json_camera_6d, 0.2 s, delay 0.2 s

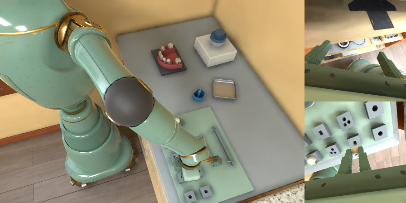R 114 249 811, 0 56 83, 15 82 -55, 15. L -248 -166 1296, 74 52 43, -16 75 -64, 110. Base. Camera 1787, -1 -56 -83
{"right": {"position": [0.114, 0.249, 0.811], "rotation": [0.989, -0.123, 0.079, 0.146, 0.822, -0.551], "gripper": 0.015}, "left": {"position": [-0.248, -0.166, 1.296], "rotation": [0.655, -0.399, -0.641, -0.163, 0.755, -0.636], "gripper": 0.110}, "base": [0.000, 0.000, 0.000]}

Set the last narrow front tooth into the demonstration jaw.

{"right": {"position": [0.113, 0.220, 0.796], "rotation": [0.991, -0.115, 0.073, 0.136, 0.823, -0.551], "gripper": 0.000}, "left": {"position": [-0.248, -0.166, 1.296], "rotation": [0.655, -0.399, -0.642, -0.163, 0.755, -0.636], "gripper": 0.110}, "base": [0.000, 0.000, 0.000]}
